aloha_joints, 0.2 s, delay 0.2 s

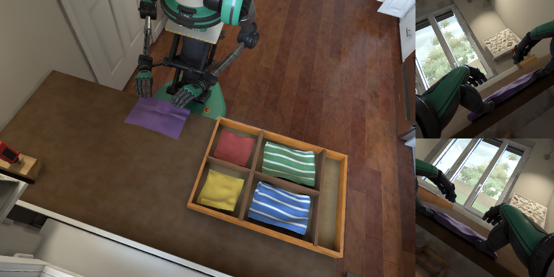R joints -19 15 -15 119 -14 11 22, 446 -75 777, 77 38 -51, 49 16 85, 56, tips 15 11 124, 21 82 125, 4 82 125, -12 82 121, -28 85 109. L joints -19 15 -17 119 -3 11 11, 444 67 777, 77 -37 -52, -50 15 -85, 55, tips 15 -12 124, 21 -82 125, 4 -82 125, -12 -83 122, -27 -85 109. Torso joints 189. Base. Camera 1098 355 1764, -47 -8 -88, -30 95 7
[-0.337, 0.257, -0.294, 2.073, -0.060, 0.184, 0.191, 0.58, 0.015, -0.012, 0.124, 0.021, -0.082, 0.125, 0.004, -0.082, 0.125, -0.012, -0.083, 0.122, -0.027, -0.085, 0.109, -0.337, 0.261, -0.263, 2.071, -0.240, 0.193, 0.392, 0.58, 0.015, 0.011, 0.124, 0.021, 0.082, 0.125, 0.004, 0.082, 0.125, -0.012, 0.082, 0.121, -0.028, 0.085, 0.109, 0.189, 0.000, 0.000, 0.000]

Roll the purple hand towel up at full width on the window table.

[-0.343, 0.271, -0.295, 2.104, -0.040, 0.098, 0.213, 0.46, 0.015, -0.018, 0.124, 0.021, -0.077, 0.125, 0.004, -0.077, 0.125, -0.012, -0.078, 0.122, -0.027, -0.079, 0.109, -0.341, 0.289, -0.273, 2.101, -0.223, 0.111, 0.418, 0.47, 0.015, 0.016, 0.124, 0.021, 0.077, 0.125, 0.004, 0.077, 0.125, -0.012, 0.077, 0.121, -0.028, 0.079, 0.109, 0.189, 0.000, 0.000, 0.000]
